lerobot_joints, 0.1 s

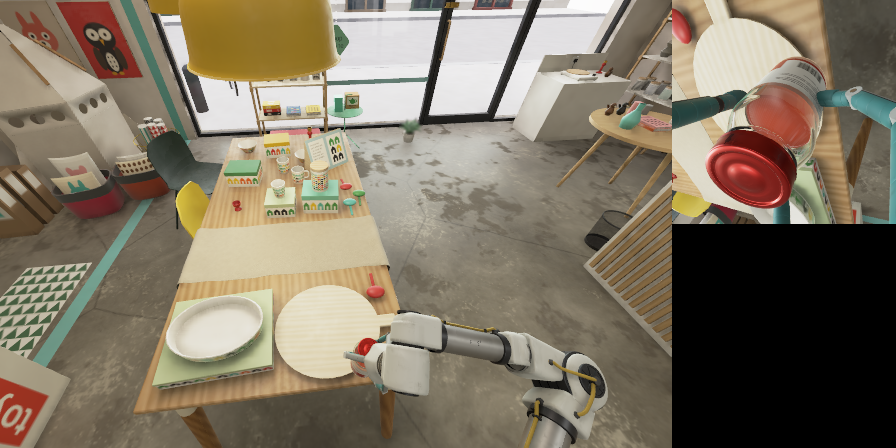R joints 103 56 -69 132 -94 94 120, 455 -129 977, 41 12 -90, -67 71 -21, 70, tips 0 -46 199, 37 19 199, -33 16 199. Torso joints 240. Base. Head -7 43. Camera 185 -18 1768, 72 -8 -69, -12 -99 0
{"j1.pos": 103.0, "j2.pos": 55.9, "j3.pos": -69.2, "j4.pos": 132.5, "j5.pos": -93.5, "j6.pos": 94.1, "j7.pos": 120.0, "grip.pos": 40, "thumb_x.pos": 0.0, "thumb_y.pos": -45.5, "thumb_z.pos": 198.6, "index_x.pos": 36.7, "index_y.pos": 19.5, "index_z.pos": 198.8, "middle_x.pos": -33.5, "middle_y.pos": 16.1, "middle_z.pos": 198.7, "t1.pos": 240.0, "forward.pos": 0.0, "left.pos": 0.0, "turn_left.pos": 0.0, "pan.pos": -6.9, "tilt.pos": 43.5}

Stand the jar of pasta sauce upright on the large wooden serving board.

{"j1.pos": 103.0, "j2.pos": 55.4, "j3.pos": -69.4, "j4.pos": 131.9, "j5.pos": -93.8, "j6.pos": 94.1, "j7.pos": 119.8, "grip.pos": 31, "thumb_x.pos": 1.0, "thumb_y.pos": -3.5, "thumb_z.pos": 189.2, "index_x.pos": -5.5, "index_y.pos": -18.4, "index_z.pos": 178.8, "middle_x.pos": -3.3, "middle_y.pos": -12.7, "middle_z.pos": 185.7, "t1.pos": 240.2, "forward.pos": -0.1, "left.pos": 0.0, "turn_left.pos": 0.0, "pan.pos": -6.9, "tilt.pos": 43.5}
